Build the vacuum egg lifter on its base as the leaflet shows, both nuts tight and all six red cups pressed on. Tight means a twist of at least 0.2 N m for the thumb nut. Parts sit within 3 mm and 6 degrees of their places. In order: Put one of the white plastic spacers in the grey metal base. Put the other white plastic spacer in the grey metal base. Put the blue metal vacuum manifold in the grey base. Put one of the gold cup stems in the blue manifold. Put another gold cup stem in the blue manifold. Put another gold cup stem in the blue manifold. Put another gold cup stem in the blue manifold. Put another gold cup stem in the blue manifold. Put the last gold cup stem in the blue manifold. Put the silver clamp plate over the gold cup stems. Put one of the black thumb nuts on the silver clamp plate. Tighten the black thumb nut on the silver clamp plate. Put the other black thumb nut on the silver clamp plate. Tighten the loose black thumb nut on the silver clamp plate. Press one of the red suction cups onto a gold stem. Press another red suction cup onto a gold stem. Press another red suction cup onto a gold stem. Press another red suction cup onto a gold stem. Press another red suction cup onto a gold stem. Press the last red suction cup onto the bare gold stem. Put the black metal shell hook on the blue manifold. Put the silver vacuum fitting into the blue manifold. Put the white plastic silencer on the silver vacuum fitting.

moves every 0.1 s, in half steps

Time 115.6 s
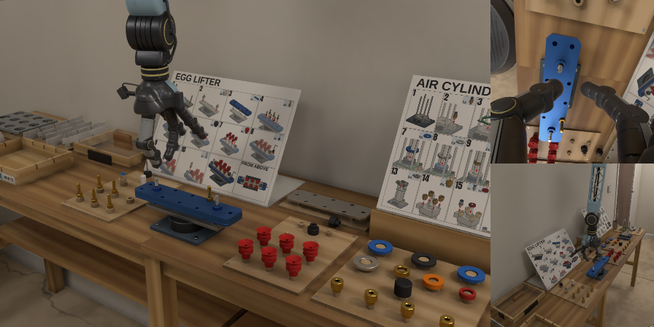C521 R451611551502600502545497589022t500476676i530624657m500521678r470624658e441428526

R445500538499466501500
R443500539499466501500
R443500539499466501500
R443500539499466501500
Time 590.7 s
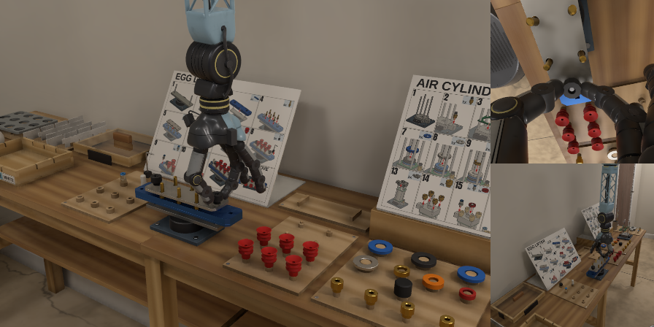C521 R484621520500600500582500557018t500478676i530598675m500519678r470594676e473437509

R500498500500536500500
R500498500500528500500
R500498500500522500500
R500498500500516500500
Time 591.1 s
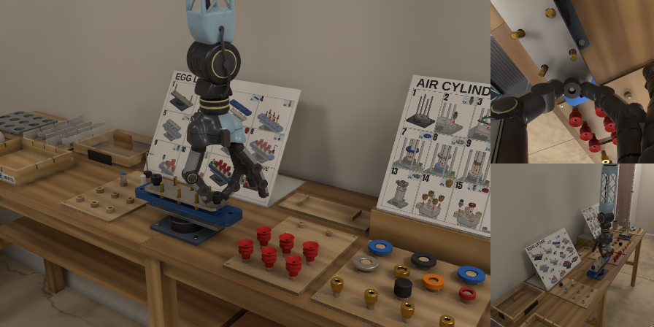C521 R484621520500600500593500537018t500478676i530597676m500519678r470594676e472437510

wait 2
Rt500509497m500487495
Rt500503499m500495499
Rt500499500m500501500
hold
Rt500499500
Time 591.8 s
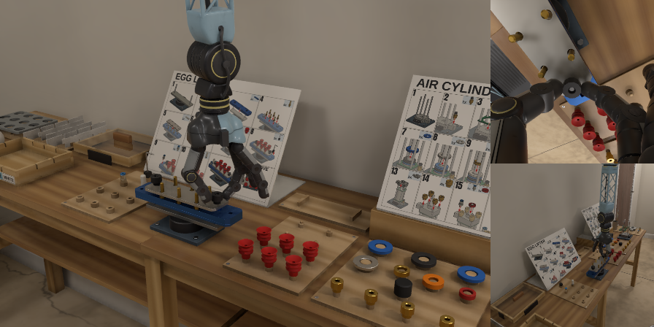C521 R484621520500600500594500534023t500475676i530597676m500522678r470594676e472437510

Rm500501500
Rt500497500i500502499m500503500r500502499
Rt500495500i500510494m500505500r500511495
Ri500516490r500520489
Rt500498500i500516490
Ri500515489r500515490
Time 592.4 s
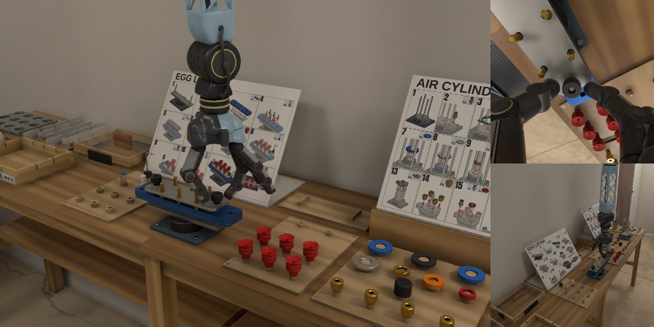C521 R484621520500600500594500534032t500471676i530612667m500526678r470611667e472437510

R500500500500488500500i500512491r500511492
R500500500500474500500i500508493r500509493
R500502500500458500500i500504496r500506495
R500502500500446500500i500501499
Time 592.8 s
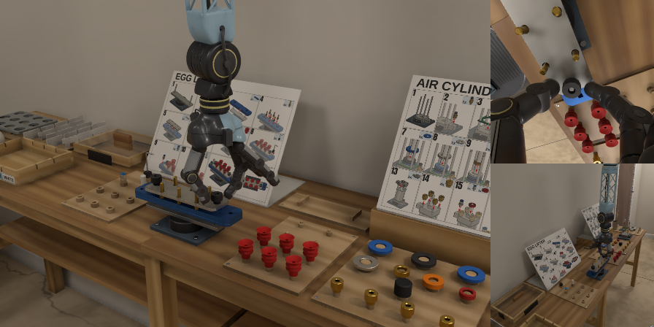C521 R484621520500600500586500550032t500471676i530621660m500526678r470623658e472437510

R500500500500436500500i500505496
R501500499500432500500i500505496
R501500499500432500500
R500500500500434500500
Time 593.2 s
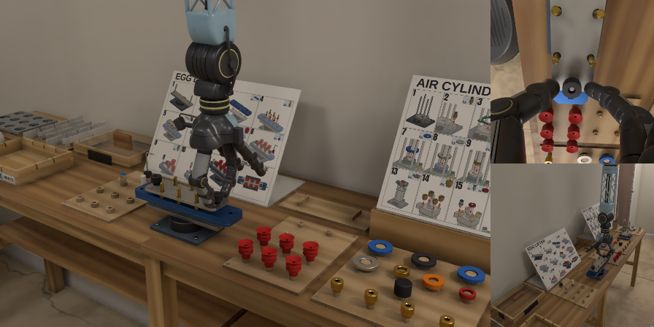C521 R484621520500600500552500585032t500471676i530624657m500526678r470624657e473437509

R499500501500438500500
R499500501500444500500
R500500500500456500500
R500500500500468500500
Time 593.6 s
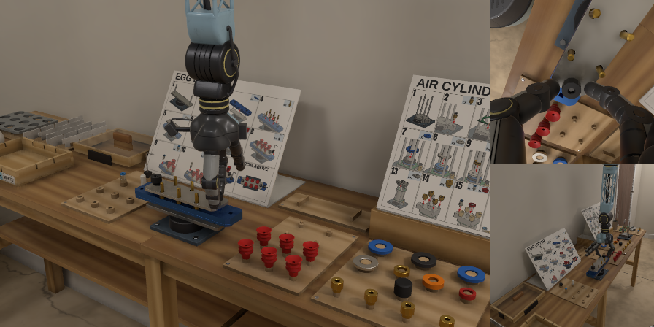C521 R484621520500600500516500599032t500471676i530623658m500526678r470624657e474437508

R500500500500484500500
hold
hold
Rt500504500m500496500
Rt500506500m500495500
